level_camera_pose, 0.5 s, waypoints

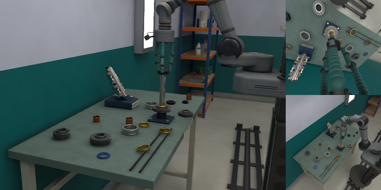R 110 238 1463, 0 100 0, 73 0 -68, 57. Base. Camera 516, 1 25 97, 100 -2 0
R528559616500600500573500432057 B500500500

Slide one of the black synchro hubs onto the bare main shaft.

R527562617507599493574490433044
